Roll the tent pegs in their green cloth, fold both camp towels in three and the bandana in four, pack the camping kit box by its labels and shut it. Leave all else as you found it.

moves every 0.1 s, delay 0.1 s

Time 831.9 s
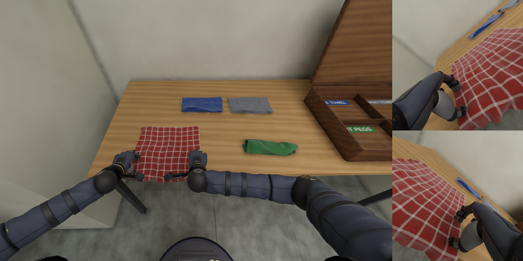C550 R495665338499597524498476597043t515519624i524576625m507576625r490541566l478539559e576613288 L429666337500597524502524403042t515481624i524424625m507424625r490460566l479461559e377603243 E500550

R501491504t499477499i500510500m500510500 L500490504t500522499
R500489515497500500500t500483499 L499489515497500500500t500515499
R500492526493499500500t501502500 L498493526492500500500t500498500
R500496532490499500500t501509501e494484517 L498496532490500500500t500492501
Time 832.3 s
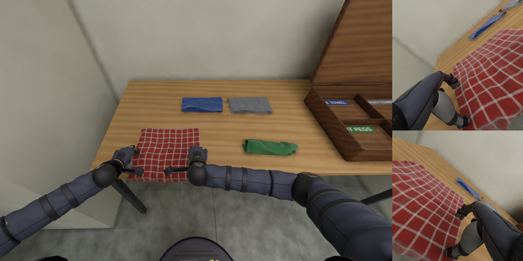C550 R495662344499598518497482598074t515497624i524586625m507586625r490541566l478539559e575610292 L428662343500598518502518402072t515501624i524414625m507414625r490460566l479461559e378602250 E500550

R501497532490499500500t500510501e493483518 L499496532490500500500
R501498527492499500500 L499498527492501500500t500496500
R500501521494499500500 L499502521494501500500t500498500
R499503519495499500500t500501500 L499503519495500500500
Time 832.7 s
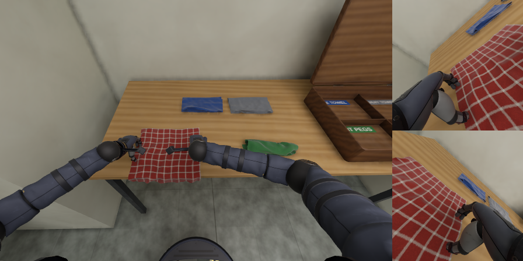C550 R495662355500600505496495600064t515507625i524586625m507586625r490541566l478539559e572605297 L428662354500600505501505400064t515493624i524414625m507414625r490460566l479461559e382602261 E500550

R500504518495499500500 L499504518495499500500
R501502512497499500500 L500503512497500500500
R500501504
hold
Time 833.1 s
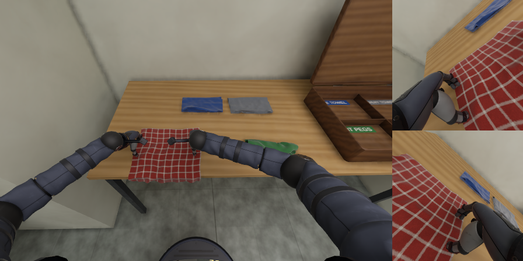C550 R495663360500600500495500600064t515507625i524586625m507586625r490541566l478539559e569603299 L428663359500600500501500400064t515493624i524414625m507414625r490460566l479461559e385603266 E500550

L500499499
hold
hold
R501501501
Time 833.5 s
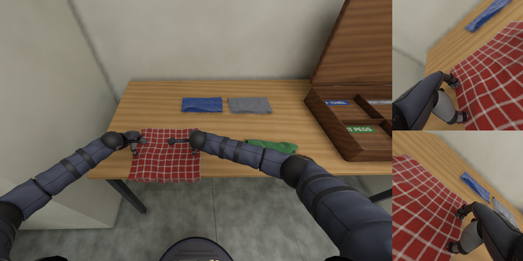C550 R495663360500600501495499600064t515507625i524586625m507586625r490541566l478539559e569604299 L428663359500600501501501400064t515493624i524414625m507414625r490460566l479461559e385603267 E500550

R501501501 L500501500
L500501500
hold
hold
R500502496 L500502496
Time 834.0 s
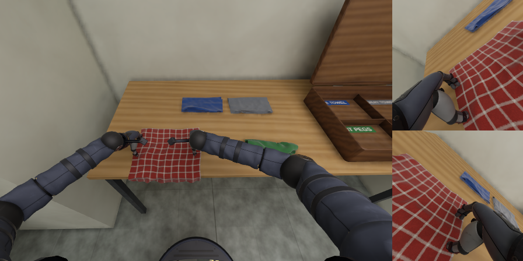C550 R496663360500600501495499600064t515507625i524586625m507586625r490541566l478539559e569604299 L428664359500600501501501400064t515493624i524414625m507414625r490460566l479461559e385603267 E500550

R501505492 L500505493
R501506491 L501506491
R500506492 L501505492e497499496
R500508495 L500508495e498499498
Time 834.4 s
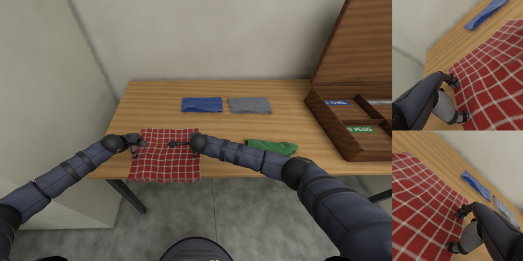C550 R496665357500600501495499600064t515507625i524586625m507586625r490541566l478539559e570605297 L428666356500600501501501400064t515493624i524414625m507414625r490460566l479461559e384603265 E500550

R500509498 L500509498
R500506500 L500506500
hold
R500504500 L500504500
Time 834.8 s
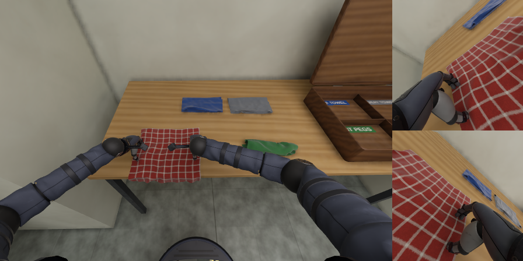C550 R496667357499600501495499600064t514507624i524586625m507586625r490541566l478539559e570606297 L428668356500600501501501400064t515493624i524414625m507414625r490460566l479461559e384603265 E500550

Rt501500500
Rt501504500i500496500m500496500 Lt501495500i500504500m500504500
Ri500498500m500498500 Li500503500m500502500
Rt501509500i500496500m500496500r500500498l501500498 Lt501490500i499505500m500504500r500499498l500500498
Rt501513500i500495500m500495500r500500497 Lt501487500i499506500m500505500r500500497l501500497
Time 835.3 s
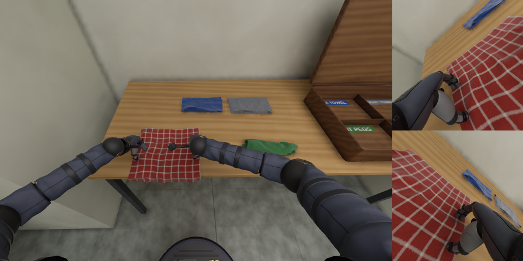C550 R495667357500600501495499600061t514508624i524583625m507584625r490541566l478539559e570606297 L428667356500600501501501400060t515492624i524417625m507416625r490460565l479461559e384603265 E500550

Rm500495500l501500497 Lt501487500m500505500
Rt501511499i500495499m500495499r500500497 Li500504500m500505500r500500497l501499497
Ri500496500m500496500r500500497l500500498 Lt500494500i500503500m500504500r500500497
Rt501504500m500497500r500500497l500500498 Lt500497500l500500498
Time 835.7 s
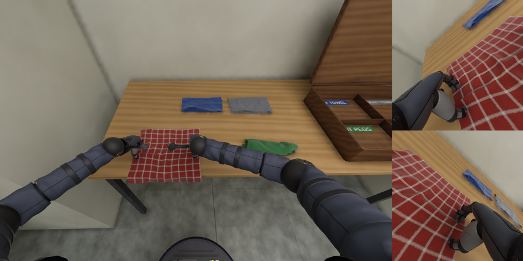C550 R495667357499600500494500600045t515518624i524577625m506578624r490541562l479539556e570606298 L428667356500600501501501400044t515482624i523423625m506422625r491460562l479460556e384603266 E500550

Rr500500497l500501498 Li500502500m500502500r499499498l500499498
Rt500500501i500499500m500498500r500501499l500501499 Lt500498500r499499499l500499499
Rt500499500m500499500r500501501l500500501 Lt500499500i501500500m500500501r500499501l500500501
Rt500497500i500501500m500502500r500500503l500499504 Lt500501500i501498500m500498500r500500504l501501504
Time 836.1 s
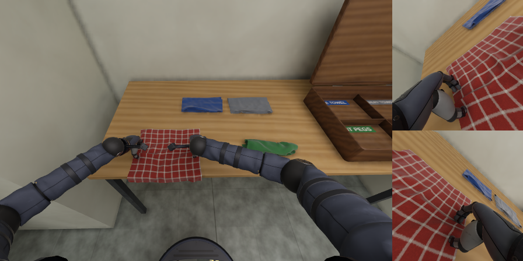C550 R495667357499600501494499600041t515520624i524575625m506575625r490541560l479540554e570606298 L428667356500600501501501400042t515482624i523425625m506424625r490459559l479459554e384603266 E500550

Rt500496500i500503500r500500504 Lt500503500i500497500r500501505l500500503
Rt500495500l500500503 Li500497500m500497500r500501505l500500503
Rt500495501i500503500m500501501r500500502l500500502 Lr500500502
Rt500495501r500500502 Lt500502500m500499500r500500501
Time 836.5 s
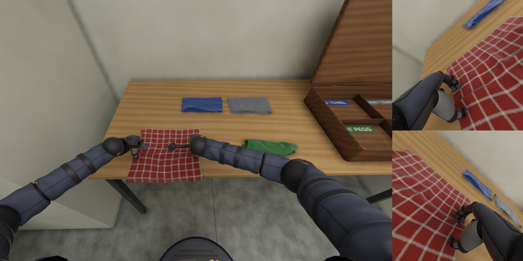C550 R495667357499600501495499600044t515518624i524578625m506577625r490541564l478539558e570606297 L428667356500600501501501400046t515483624i524422625m506422625r490460565l479460558e384603265 E500550

Rt500495501l500500501 Lt500502500l500501501
Rm500501500r500499501 Lr500500501
Rt500495500i500499500m500502500 Lt500503500
hold
Rt500500501i500498500m500498500 Lt500500501i500502500m500502500
Rt500502500i500499500m500499500 Lt500498500i500501500m500501500
Rt501507500i500497500m500497500r500500499l501500499 Lt500494500i500503500m500503500r500500498l501500499
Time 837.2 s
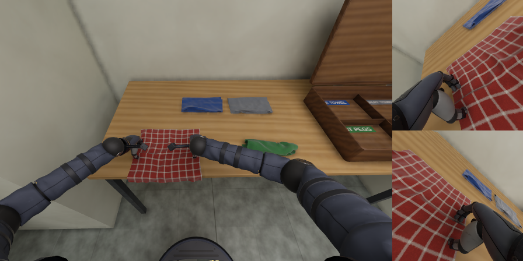C550 R495667357499600501495499600047t515516624i524578625m506577625r490540566l478539559e570606297 L428667356500600501501501400046t515484624i524423625m506423625r490460566l478461559e384603265 E500550

Rt501512498i500495499m500495499r500500497l501500497 Lt501489499i500505500m500504500r500500497l501500497
Lt501489499m500504500r500500497
Rt501510499i500495500m500495499r500500497l501500497 Lt501490498i499505499m500504499r500500497l501500497
Rt500505500r500500497 Lt500495499m500504499r500500497
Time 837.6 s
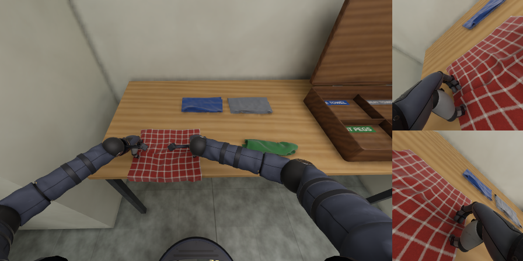C550 R495668357499600501494499600032t516526623i524573624m506573624r491540563l479539556e570606297 L428667356500600501501501400032t516474623i524427625m506427625r490460563l479461556e384603265 E500550

Rt500501500m500498500l500500498 Lt500500501i500503500m500502500r500500497l500499498
Rm500499500r500500497l500500498 Lt500503502i500501501r500500497l500499498
Rt499498501m500499501r499501498l500501499 Lr500499498
Rr499502500l500501500 Li500501500m500501500r499498500l500499500
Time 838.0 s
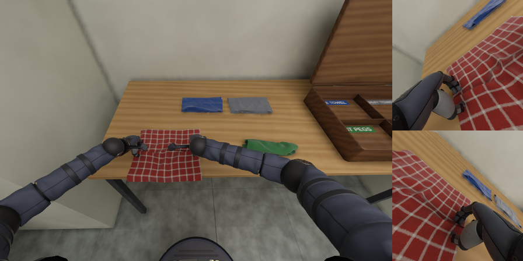C550 R495667357499600501495499600027t516528623i524571625m506570624r491540559l479540554e570606297 L428667356500600501501501400027t516471623i523430625m506429624r490460560l479460554e384603265 E500550

Rt500497501l500500501 Lt499502501r499499501l500500502
Rt500497501i500499500r500500502l500500502 Li500501500r500500502
Rr500500502 Lt499503500r500500502l500501502
Rr500500502l500499502 Lr500500502l500501502
R501502500r500500502 L499503499m500501501r500500502
R501498500r500499502l501499502 L499498499l501500502
